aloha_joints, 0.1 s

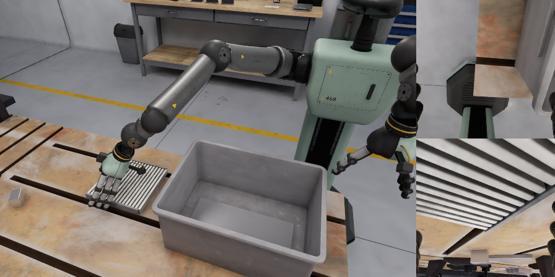R joints -62 143 7 54 -38 16 83, 668 -718 51, 27 -52 -81, 84 54 -7, 126, tips 0 -76 145, 23 73 147, 0 74 147, -23 73 147. L joints 138 3 -124 77 -71 55 -110, 557 26 236, -3 -4 -100, 2 -100 4, 126, tips 0 76 145, 23 -74 147, 0 -74 147, -23 -74 147. Torso joints 528. Camera 1119 -189 706, -75 -27 -61, -34 94 0
[2.405, 0.059, -2.167, 1.343, -1.240, 0.960, -1.927, 1.00, 0.000, 0.076, 0.145, 0.023, -0.074, 0.147, 0.000, -0.074, 0.147, -0.023, -0.074, 0.147, -1.081, 2.489, 0.113, 0.951, -0.667, 0.284, 1.443, 1.00, 0.000, -0.076, 0.145, 0.023, 0.073, 0.147, 0.000, 0.074, 0.147, -0.023, 0.073, 0.147, 0.528]

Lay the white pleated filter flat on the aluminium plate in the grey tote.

[2.404, 0.059, -2.167, 1.343, -1.240, 0.960, -1.927, 1.00, 0.000, 0.076, 0.145, 0.023, -0.074, 0.147, 0.000, -0.074, 0.147, -0.023, -0.074, 0.147, -1.099, 2.485, 0.121, 0.953, -0.657, 0.269, 1.452, 1.00, 0.000, -0.075, 0.145, 0.023, 0.074, 0.147, 0.000, 0.074, 0.147, -0.023, 0.074, 0.147, 0.528]
